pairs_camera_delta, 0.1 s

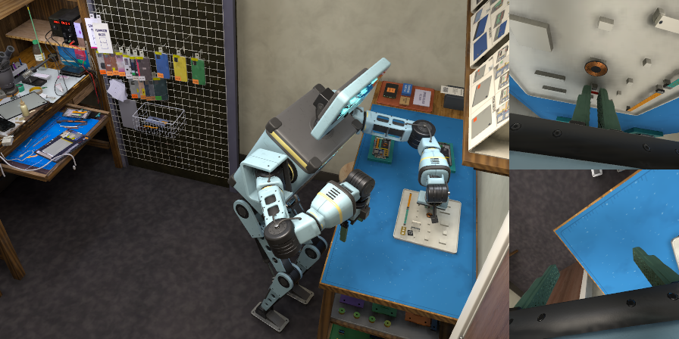R 336 201 1730, 0 76 65, 61 -51 60, 110. L 721 150 2066, 20 29 94, -94 -23 27, 11. Base. Camera 2329, 0 -76 -65

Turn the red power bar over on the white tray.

R: position x=+0 y=+0 z=+0 | L: position x=+1 y=+1 z=+1 rotation rx=+0.5 ry=+0.0 rz=-0.1 grip=-2 | base forward=+0 left=+0 turn_left=+0.0
